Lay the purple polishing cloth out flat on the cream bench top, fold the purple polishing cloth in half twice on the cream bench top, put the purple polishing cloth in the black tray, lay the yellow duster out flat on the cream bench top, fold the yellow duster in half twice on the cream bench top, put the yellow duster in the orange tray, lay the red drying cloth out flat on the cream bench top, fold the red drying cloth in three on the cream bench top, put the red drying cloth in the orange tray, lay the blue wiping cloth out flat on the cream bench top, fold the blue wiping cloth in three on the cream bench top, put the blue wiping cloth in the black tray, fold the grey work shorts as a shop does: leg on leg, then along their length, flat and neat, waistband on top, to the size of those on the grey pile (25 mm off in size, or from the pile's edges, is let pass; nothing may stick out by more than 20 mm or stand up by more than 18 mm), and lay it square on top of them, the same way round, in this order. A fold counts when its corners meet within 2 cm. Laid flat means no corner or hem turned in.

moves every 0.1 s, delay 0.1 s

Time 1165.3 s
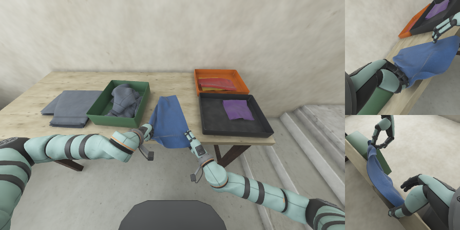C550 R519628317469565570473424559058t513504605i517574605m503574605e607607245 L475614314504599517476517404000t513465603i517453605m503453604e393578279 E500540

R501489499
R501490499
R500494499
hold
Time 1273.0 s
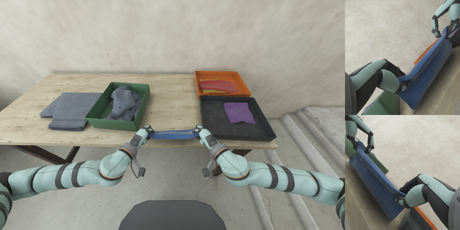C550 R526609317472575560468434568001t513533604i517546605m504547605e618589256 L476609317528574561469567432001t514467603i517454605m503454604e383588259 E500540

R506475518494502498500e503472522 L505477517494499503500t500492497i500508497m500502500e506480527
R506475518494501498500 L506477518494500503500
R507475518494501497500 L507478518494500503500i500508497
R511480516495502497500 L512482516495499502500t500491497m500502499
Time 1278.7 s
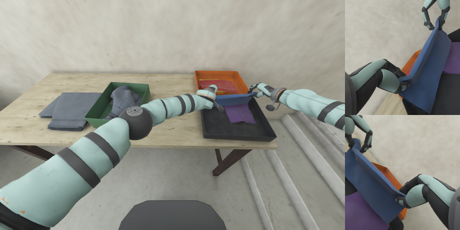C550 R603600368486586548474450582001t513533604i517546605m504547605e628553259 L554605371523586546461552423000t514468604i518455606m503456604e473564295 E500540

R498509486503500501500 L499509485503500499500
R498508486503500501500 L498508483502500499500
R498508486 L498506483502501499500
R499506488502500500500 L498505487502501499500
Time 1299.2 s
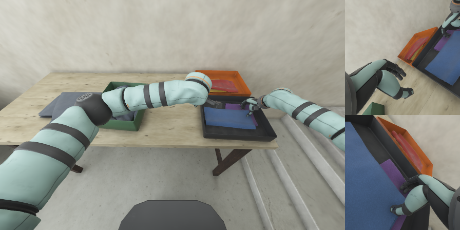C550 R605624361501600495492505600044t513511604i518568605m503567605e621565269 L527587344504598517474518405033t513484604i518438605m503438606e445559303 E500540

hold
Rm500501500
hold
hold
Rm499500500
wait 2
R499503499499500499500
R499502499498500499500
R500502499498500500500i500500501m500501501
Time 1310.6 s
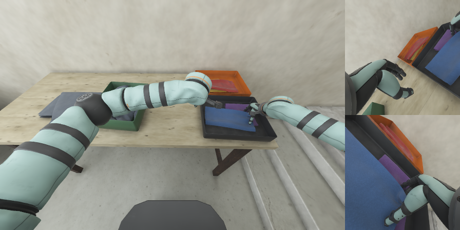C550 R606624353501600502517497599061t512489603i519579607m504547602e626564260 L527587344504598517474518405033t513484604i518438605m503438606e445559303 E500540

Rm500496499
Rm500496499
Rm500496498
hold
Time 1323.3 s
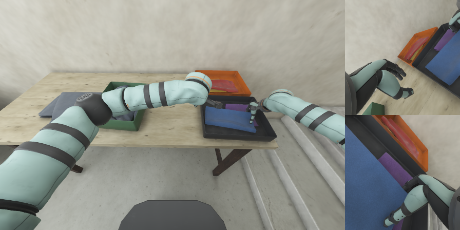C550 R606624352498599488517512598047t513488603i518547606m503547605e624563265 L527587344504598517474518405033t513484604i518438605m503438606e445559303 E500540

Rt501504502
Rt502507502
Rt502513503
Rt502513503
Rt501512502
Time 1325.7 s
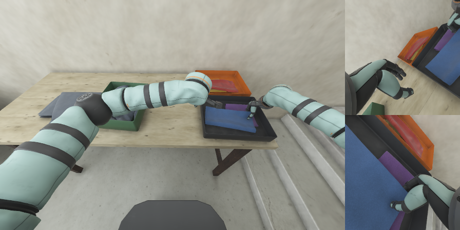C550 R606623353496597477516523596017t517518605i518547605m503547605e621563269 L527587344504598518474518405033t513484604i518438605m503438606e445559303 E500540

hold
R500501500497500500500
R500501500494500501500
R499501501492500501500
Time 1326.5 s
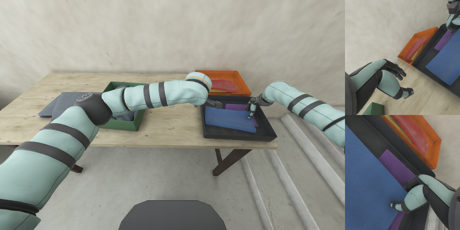C550 R606624353494594466516535592017t517518605i518547605m503547605e617564274 L527587344504598517474518405033t513484604i518438605m503438606e445559303 E500540

Rt500503500
hold
hold
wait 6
R499501499502499499500
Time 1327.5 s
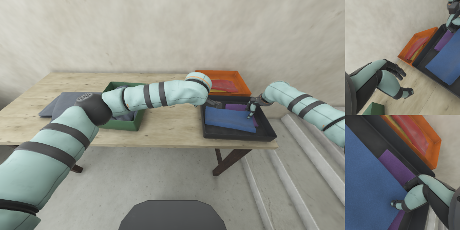C550 R606624353494594466516534593014t518520605i518547605m503547605e617564274 L527587344504598517474518405033t513484604i518438605m503438606e445559303 E500540

R499501498504499499500
R499501497506500499500
R499501497508500498500
R499501498509500498500
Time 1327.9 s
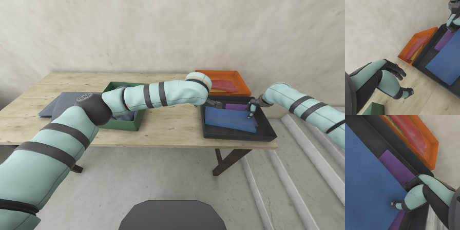C550 R606624353496596471516529594014t518520605i518547605m503547605e619564271 L527587344504598517474518405033t513484604i518438605m503438606e445559303 E500540

R499501498509500499500
R499501498509500499500
R498502497508500498500
R498502497507500499500
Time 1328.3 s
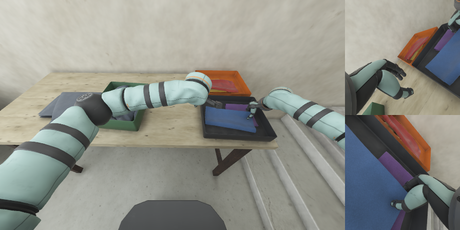C550 R606624353498599485516515597014t518520605i518547605m503547605e623563266 L527587344504598517474518405033t513484604i518438605m503438606e445559303 E500540

R499501498505500499500
hold
R499502499501500500500
hold
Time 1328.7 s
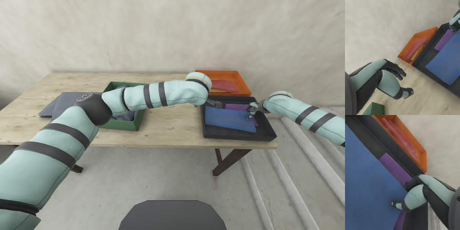C550 R606624352500600492517508598014t517521605i518547605m503547605e624563264 L527587344504598517474518405033t513484604i518438605m503438606e445559303 E500540

hold
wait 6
Rt499490500
hold
Rt499490500
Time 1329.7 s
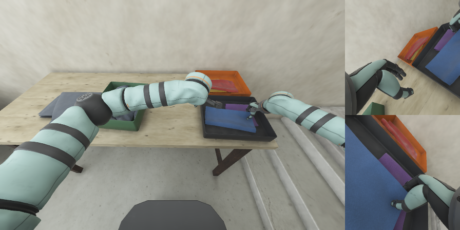C550 R606624352500600493516507598015t517520605i518547605m503547605e624563263 L527587344504598517474518405033t513484604i518438605m503438606e445559303 E500540

Rt499492500
hold
hold
hold
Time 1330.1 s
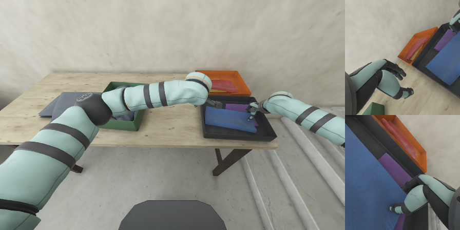C550 R606624352500600493516507598024t516510605i518547605m503547605e624564263 L527587344504598517474518405033t513484604i518438605m503438606e445559303 E500540

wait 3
R499502499501500500500
R499502499502500500500
hold
hold
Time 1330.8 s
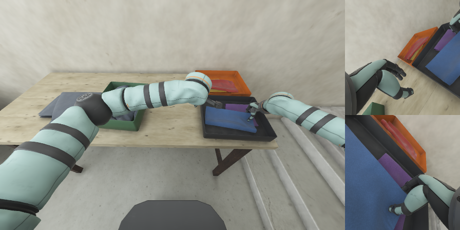C550 R606624352500600494516506598025t516509605i518547605m503547605e625564263 L527587344504598517474518405033t513484604i518438605m503438606e445559303 E500540

hold
Rt500497500
Rt500494499
hold
Rt500495500
R499502499t499495500
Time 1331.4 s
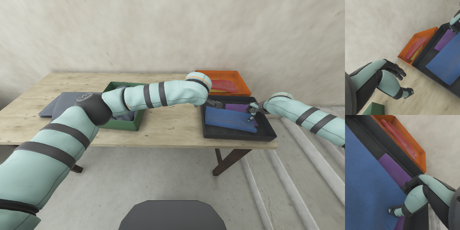C550 R606624352500600494516506598029t516506604i518547605m503547605e625564263 L527587344504598517474518405033t513484604i518438605m503438606e445559303 E500540

hold
hold
Rt500498500
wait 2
R499500500498501501500
R499498501496501501500
R499497501496500501500
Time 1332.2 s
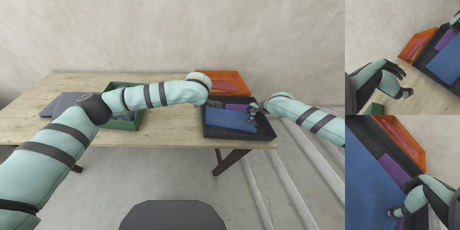C550 R606624352499600493517507598033t516502604i518547605m503547605e624564263 L527587344504598517474518405033t513484604i518438605m503438606e445559303 E500540

R499496501496500501500
hold
R499500499500500500500
hold
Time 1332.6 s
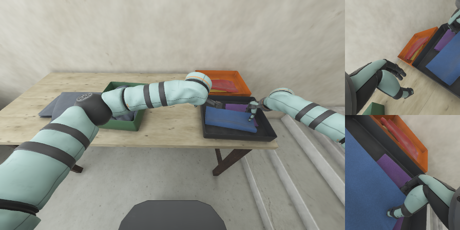C550 R605623353498599488517513598034t516501604i518548605m503548605e623563265 L527587344504598517474518405033t513484604i518438605m503438606e445559303 E500540

hold
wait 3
R500499499500500499500
hold
hold
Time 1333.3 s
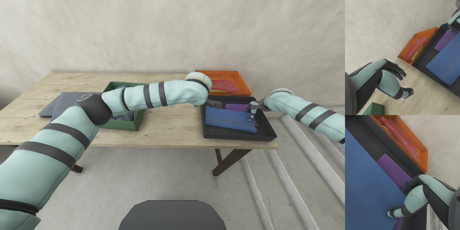C550 R606623353498599488517512598034t516501604i518548605m503548605e623563265 L527587344504598517474518405033t513484604i518438605m503438606e445559303 E500540

hold
R499498501
R499497503500499500500
R499496505
R500495506
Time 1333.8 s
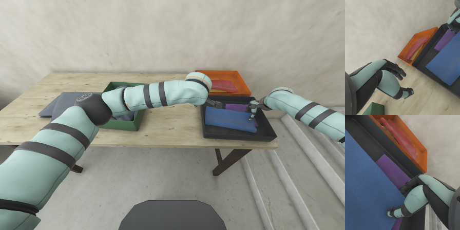C550 R606622354498599488517512598034t516501604i518548605m503548605e623563266 L527587344504598517474518405033t513484604i518438605m503438606e445559303 E500540

R500494506
R500493506
R500490503502497500500
R501486500505495499500
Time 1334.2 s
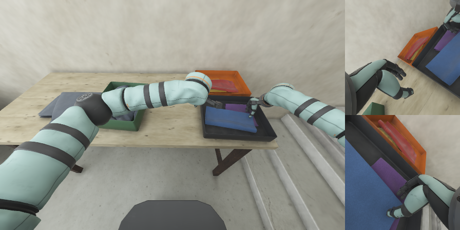C550 R606619357498599488516512598034t516501604i518548605m503548605e622563268 L527587344504598517474518405033t513484604i518438605m503438606e445559303 E500540

R502484496508494499500
R503485493508493500500
R505486490508491500500
R506488487509490501500
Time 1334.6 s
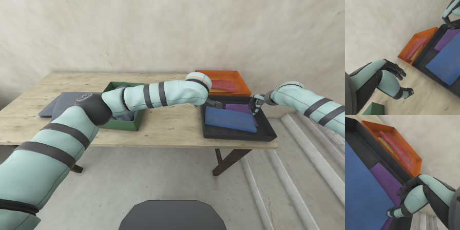C550 R607613356500600498507502600034t516501604i518548605m503548605e625559263 L527587344504598517474518405033t513484604i518438605m503438606e445559303 E500540

R507488484510490501500
R507488483509490501500
R507488484509490501500
R507488485509490501500
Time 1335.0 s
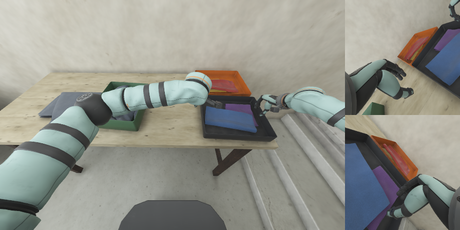C550 R610607350498599512492488599034t516501604i518548605m503548605e630553252 L527587344504598517474518405033t513484604i518438605m503438606e444559303 E500540

R505490488507492501500
R503493492505494500500
R501497495
R500499498501499500500
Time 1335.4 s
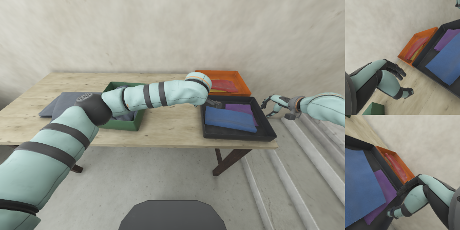C550 R613603346496597522480477595034t516501604i518548605m503548605e633548244 L527587344504598517474518405033t513484604i518438605m503438606e445559303 E500540

R499500499
hold
R499500499500500501500t497513500i500511500m500512500
R501500500499498502500t497508500i500522500m500518500
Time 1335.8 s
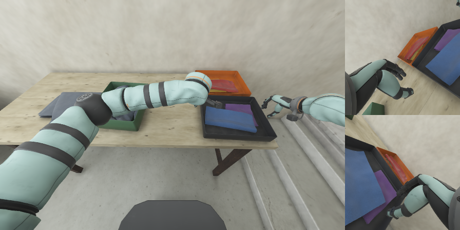C550 R613602346495597523479476595034t516501604i518548605m503548605e633547244 L527587344504598517474518405033t513484604i518438605m503438606e445559303 E500540

R504500501498496504500t498503500i500522500m500521500
R507501501497494508500m500515500
R508501502497492510500m500508500
R508500503497491510500
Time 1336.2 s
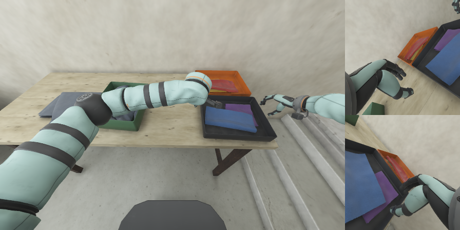C550 R615602346487597520475478594049t513508605i518570606m503569605e633551245 L527587344504598517474518405033t513484604i518438605m503438606e445559303 E500540

R508500503497491511500t500499500
R508500503497491511500
R509500503497491511500
R509500503497491510500
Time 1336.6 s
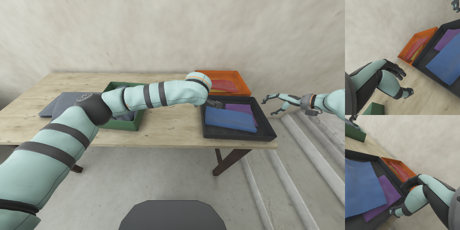C550 R618602348469594512466477591053t513507605i518572606m503572605e630561251 L527587344504598517474518405033t513484604i518438605m503438606e444559303 E500540

R508500503497491510500
R505501503497493508500
R502501501498495505500e485506525
R501500499499497502500
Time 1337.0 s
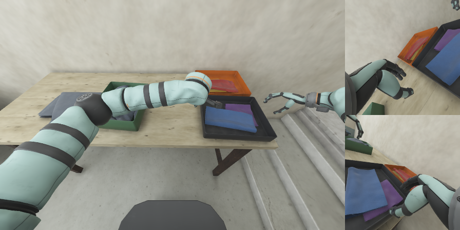C550 R622602349453588503458475587053t513506605i518572606m503572605e624566263 L527587344504598517474518405033t513484604i518438605m503438606e444559303 E500540

hold
R499501499
hold
R498500499t500503500i500498500m500497500 L498500500
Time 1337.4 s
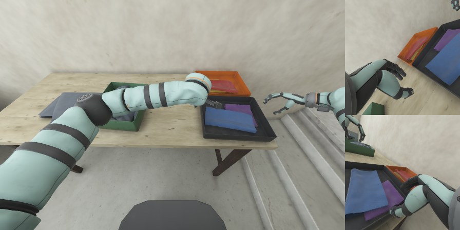C550 R622603350451587501456475586053t513506605i518572606m503572605e621568267 L527588344504598517474518405033t513484604i518438605m503438606e444559303 E500540

R492499500500502498500t500508500i500492500m500492500 L492499500
R485498502500504496500t500512500i500489500m500488500e508506484 L485498500501500500500
R476498503501507493500t500511500i500489500m500488500 L477498501502500499500
R468498504502509492500t500511500i500487500m500488500 L471498502502500499500
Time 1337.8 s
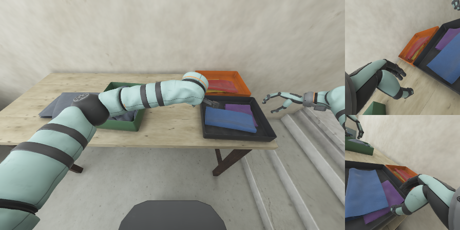C550 R619602350454589502458476588039t513513605i518565606m503565605e623568263 L524587344504598518474519405033t513484604i518438605m503438606e441559303 E500540

R465498503502509491500t500510500i500494500m500495500 L468496501502500500500
R466499504502509491500t500504500i500494500m500495500 L468496501502500500500
R466499506503509491500t500504500 L468496501502500499500
R466499506503508491500t500503499i500495499m500497499 L468497501
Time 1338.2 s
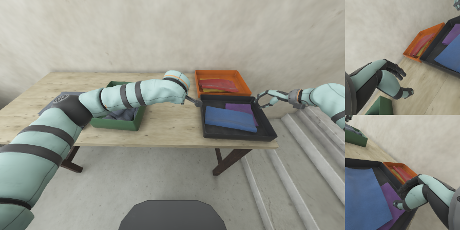C550 R606601352468594509467480592018t513524605i518555606m503555605e628565255 L511585345505597522474522406033t513484604i518438605m503438606e428560302 E500540

R466498506502508491500t500502500i500499500m500499500 L468497501502500500500
R466499505502509492500 L468497501502500500500
R466501505501508492500i500501500 L468497502e471495489
R467504506501507492500 L468499502501499500500
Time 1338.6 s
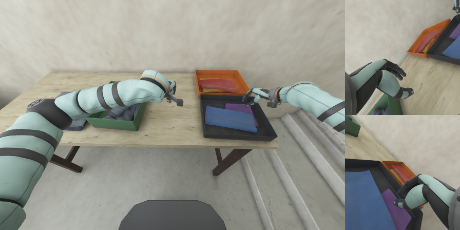C550 R591601355483597516477480595013t513527605i518552606m503552605e628560257 L497583346506597525475525407033t513484604i518438605m503438606e415560298 E500540

R469508508500507493500 L468499501
R469511508499507494500 L469499501500500500500
R468511508500506494500 L469498502
R469511508500506494500 L469499502
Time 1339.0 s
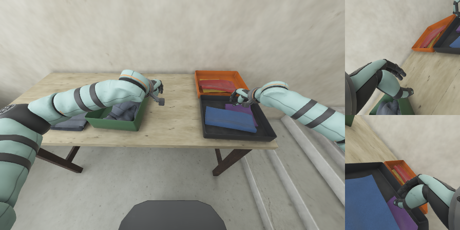C550 R578605359495599516485483597013t513526605i518552605m503552605e622565266 L483583347507596526475526407033t513484604i518438605m503438606e403559293 E500540

R470511508499506494500 L469498500
R470512507499506494500 L469498499
R470513508499506494500 L469498500
R471512509499505494500 L470498501
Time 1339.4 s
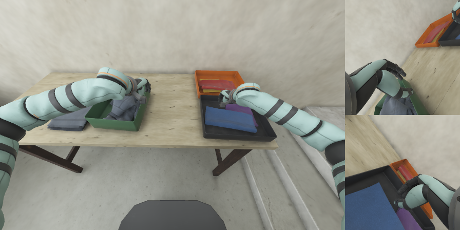C550 R565610363505599515493485599013t513526605i518552605m503552605e612572277 L469582348507596525475526407033t513484604i518438605m503438606e392557285 E500540

R476509507499504495500 L475499501
R483507504500503496500 L482499501
R491504501500502498500 L491499500
hold
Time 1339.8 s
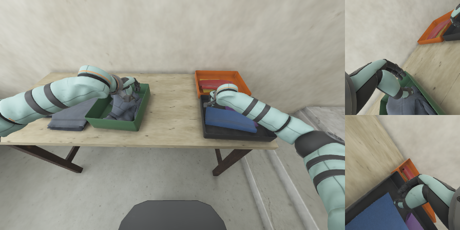C550 R555614366514598513498487599013t513526605i518552605m503552605e602576284 L458581349507597525475526407033t513484604i518438605m503438606e385555278 E500540

hold
hold
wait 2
R501501499 L501501499
hold
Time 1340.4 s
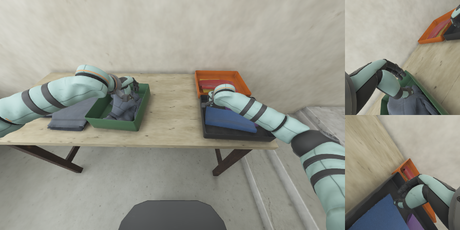C550 R554614366514598513499487599013t513526605i518552605m503552605e601577285 L458581349506597525475526407033t513484604i518438605m503438606e385555278 E500540

hold
hold
R501503500499501502500
R501506500497502503500
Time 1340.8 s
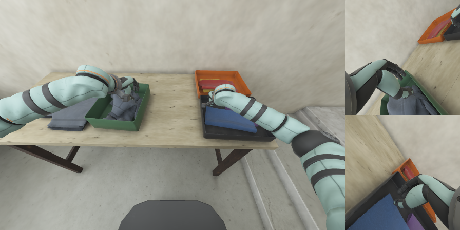C550 R554614366514598512499488599013t513526605i518552605m503552605e601577285 L458581349506597525475526407033t513484604i518438605m503438606e385555278 E500540

R502510500496503505500
R502512501495504507500
R502513501494504507500
R502512501494504507500
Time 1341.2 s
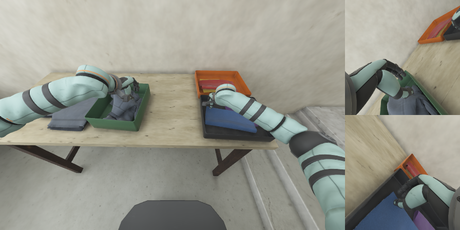C550 R554619367506600505505495600013t513526605i518552605m503552605e600578285 L458581349506597525475526407033t513484604i518438605m503438606e385555278 E500540

R502510500496502505500
R501508498
R500506498
R499506498500501500500
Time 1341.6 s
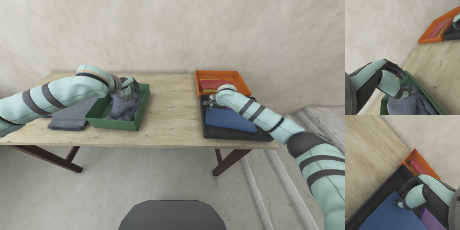C550 R555623367500600500508500600013t513526605i518552605m503552605e599579285 L458581349506597525475526407033t513484604i518438605m503438606e385555278 E500540

R499505498
R500504499
hold
hold
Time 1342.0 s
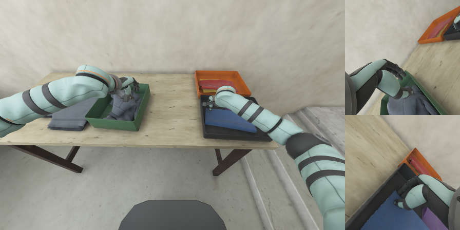C550 R555624367500600500509500600013t513527605i518552605m503552605e599580285 L458581349506597525475526407033t513484604i518438605m503438606e385555278 E500540

hold
R500503499
hold
Rt500499500
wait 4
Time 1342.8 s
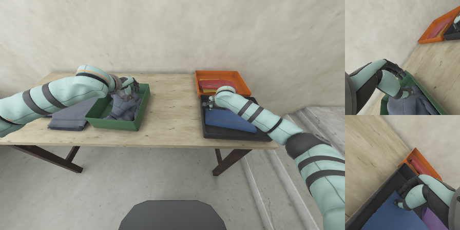C550 R555624367500600499509501600013t512527604i518552605m503552606e599580285 L458581349506597525475526407033t513484604i518438605m503438606e385555279 E500540

Rt501499500
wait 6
R501496499i499500500
R501488499t501498501
R500484500t500499501
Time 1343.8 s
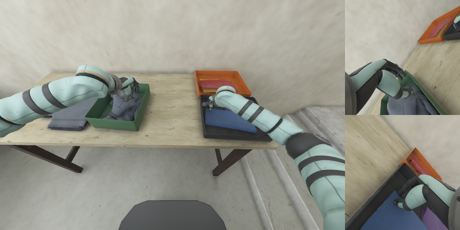C550 R555624367500600499509501600013t513526604i518552605m503552606e599580285 L458581349506597525475526407033t513484604i518438605m503438606e385555278 E500540

R500483499
R500483499t500501500i501500500
R500484500
R500491499
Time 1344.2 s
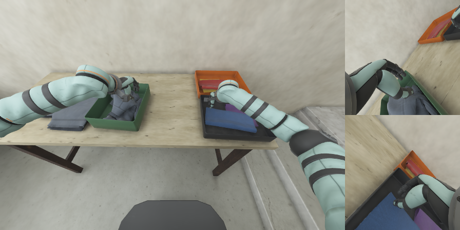C550 R555616367500600500509500600014t513525605i517552605m503552606e600576286 L458581349506597525475526407033t513484604i518438605m503438606e385555278 E500540

R500498499
hold
hold
R495497495502500498500t499499500i500502500m500502500
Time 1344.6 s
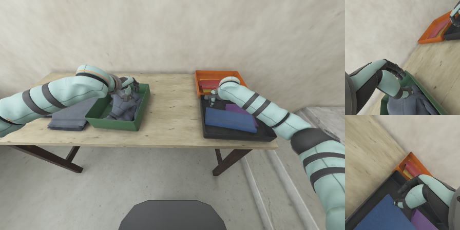C550 R555614367500600500509500600014t513526605i518552605m503552606e600575286 L458581349506597525475526407033t513484604i518438605m503438606e385555278 E500540

R489492491504501496500t499493500i500508500m500508500
R484488488505502494500t500488500i500513500m500513500
R479485485506502493500t500484500i500516500m500516500
R476484484507503492500t500487500i500513500m500512500
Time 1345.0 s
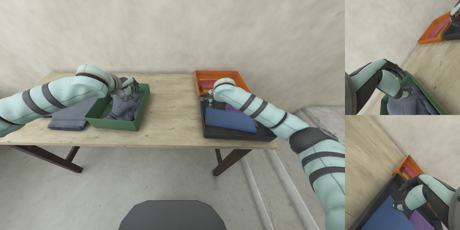C550 R549609363507600506510493599032t513518605i518562606m503562606e599575287 L458581349506597525475526407033t513484604i518438605m503438606e385555278 E500540

R476484483508503492500
R477485483508502492500
R479486484507502492500
R483488487505502494500
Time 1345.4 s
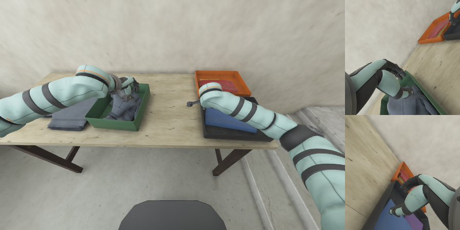C550 R540602356519597517512480597052t512507605i518572606m503571606e594576290 L458581349506597525475526407033t513484604i518438605m503438606e385555278 E500540

R487492490504502496500
R494496495
R499499498
hold
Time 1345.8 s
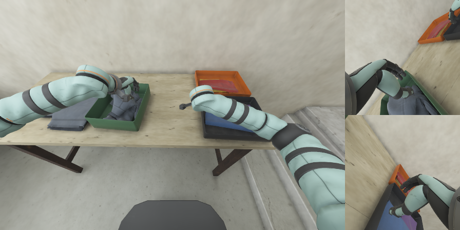C550 R535599353525594522513475596052t512507605i518572605m503571606e589577292 L458581349506597525475526407033t513484604i518438605m503438606e385555278 E500540

hold
R500500499499496499500t500496500i500504500m500505500 L501501500500503501500t500502500i500498500m500498500
R500498499498492499500e509490500 L501501500500506502500t500508500i500492500m500492500
R502496498498488499500 L501501500499508503500t500513500i500487500m500487500
R502494497497484499500 L502502500499510504500t500512500i500489500m500489500
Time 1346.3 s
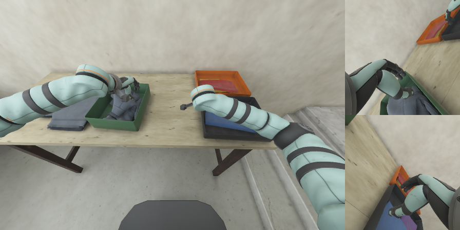C550 R535598353524595522507476597058t512504605i518575606m503575606e591575292 L458581349506597525470525408038t513486605i518435605m503435606e385555278 E500540

R502494497496482499500 L503502501499512504500
R501494498496482499500 L502502501499512504500
R502494498497483499500 L502502501499512504500i500499500
R502494498497483499500 L502502501499512504500
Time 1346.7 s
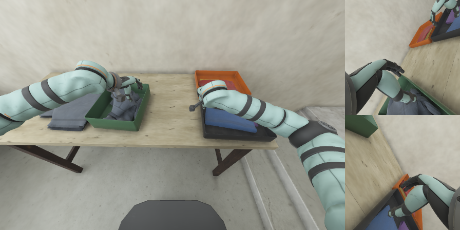C550 R536595353521595523482481596060t512503605i518576606m503576606e598571289 L459582350504597522454521414060t512497605i518424605m503424606e385554279 E500540

R502494497496482499500 L502502500499512504500
R503494497496482499500 L502502500499512503500
R502494497496483499500 L502502501499512503500
R502494497496483499500 L502502501499512504500
